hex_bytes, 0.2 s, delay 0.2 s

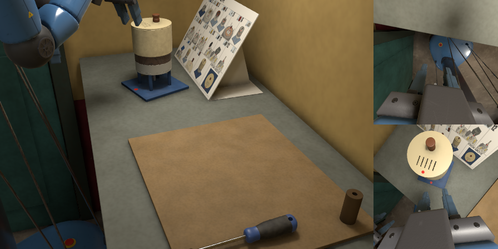R -160 293 1081, 17 90 39, 92 0 -40, 31. L -406 413 1103, 0 100 0, 28 0 -96, 40. Base. Camera 1406, 0 51 86, 100 1 0

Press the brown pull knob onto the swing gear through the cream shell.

done
